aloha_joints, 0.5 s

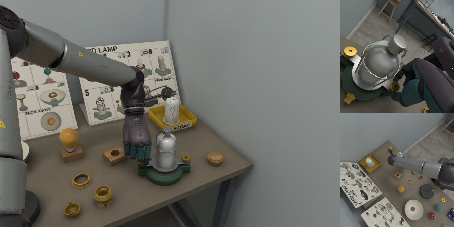R joints -47 56 -50 85 16 84 132, 486 48 61, 0 0 -100, -72 -70 0, 10, tips 10 30 125, 19 64 125, 7 45 69, -10 41 62, -21 41 56. Torso joints 587. Camera 6 -278 558, 77 39 -50, 48 -87 6
[-0.815, 0.978, -0.873, 1.489, 0.275, 1.459, 2.297, 0.10, 0.010, 0.030, 0.125, 0.019, 0.064, 0.125, 0.007, 0.045, 0.069, -0.010, 0.041, 0.062, -0.021, 0.041, 0.056, 0.587]

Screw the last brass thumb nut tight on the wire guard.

[-0.814, 0.977, -0.873, 1.488, 0.275, 1.460, 2.297, 0.18, 0.015, 0.025, 0.125, 0.016, 0.070, 0.126, 0.007, 0.045, 0.068, -0.010, 0.041, 0.062, -0.021, 0.041, 0.056, 0.587]
